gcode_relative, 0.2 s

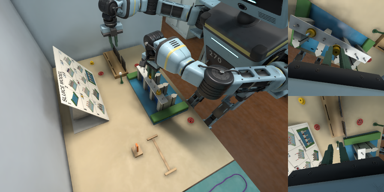R 579 -397 237, 1 0 -100, -100 1 -1, 18. L 468 -130 178, 0 0 -100, 26 -97 0, 20. Base. Camera 772 380 757, -28 -54 -79, -90 44 1

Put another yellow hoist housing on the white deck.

T2 G91 G1 X-0.9 Y0.3 Z-3.9 A0.0 B0.0 C0.0 S0.0
